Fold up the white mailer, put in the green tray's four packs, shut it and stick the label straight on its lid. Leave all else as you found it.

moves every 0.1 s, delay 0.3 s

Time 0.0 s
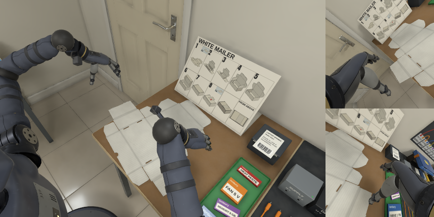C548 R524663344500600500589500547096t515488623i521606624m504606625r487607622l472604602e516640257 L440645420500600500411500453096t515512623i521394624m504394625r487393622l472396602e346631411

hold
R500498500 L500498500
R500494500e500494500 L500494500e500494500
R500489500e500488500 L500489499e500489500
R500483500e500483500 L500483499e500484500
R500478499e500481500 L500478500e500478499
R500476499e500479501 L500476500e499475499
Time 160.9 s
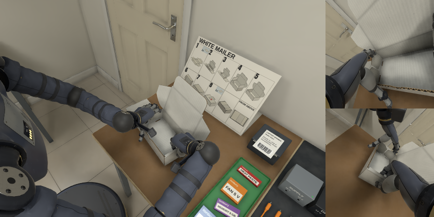C548 R515685353496599512448487585000t515538623i517557623m507544563r490541563l479540557e484656272 L488684386510598516452519414096t515533610i521374610m504374612r487374608l470378587e410659406

R499522500494500500500m500498501l500500498
R500522500493500500500t505534482r500501498l500500498 Lm499517506
R500523499493500500500
R500523499493500500500
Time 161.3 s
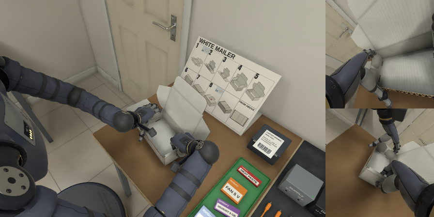C548 R515685353497599510448490585000t515539623i517557623m507546561r490541559l479540554e484656272 L488684386510598516452519414096t515533610i521374610m504374612r487374608l470378587e410659407

Rm500499502r499501499l500501499
hold
hold
R500522499498500503500t502518493i502486494m500500502
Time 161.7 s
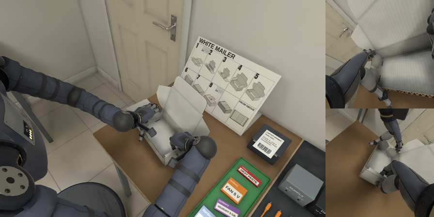C548 R515685353501600503448497586000t515539623i517557623m507546560r490542557l479540552e485655273 L488684386510598516452519414096t515533610i521374610m504374612r487374608l470378587e410659407

R500520499499500503500t501500500i500499500m500500501r501500500l500499500
R500515499t500499500i500501500
R500509499m500500501
R500502499t500501499i500502500
R500495499t500500499m500500502r500499501l501500501 L501511500m500515506
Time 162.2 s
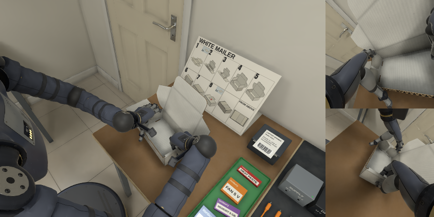C548 R515685353500600504448497586000t515538623i517557623m507546560r490542556l478541551e485655273 L488684386510598516452519414096t515533610i521374610m504374612r487374608l470378587e410659407

R500490500t500486500i499513502m500500504r500499504l501499502 Lt501499500m501515507
R501487501t500480501i499519502m500498508l501499505
R502492501t500485501i499520501m500500507r499499503
Rt500494501i499516500m500498508r499500502 Lm501514507
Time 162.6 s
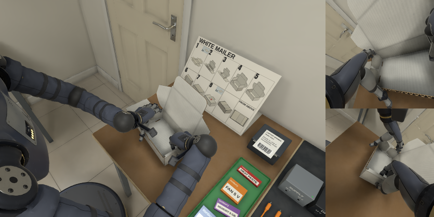C548 R515684353498600502448497586004t515535623i516562624m507546561r491542557l478540552e486655273 L489684387510598517452519414096t514533610i521374610m502375611r487374608l470378587e410659406

R501502501i499503500m499499506r500500502l500500502 L500511501t501499501m502514507
Rt500501500i500496500r500500502
Ri500494500m500500503r500500502l500500502
Ri500494500r500500502
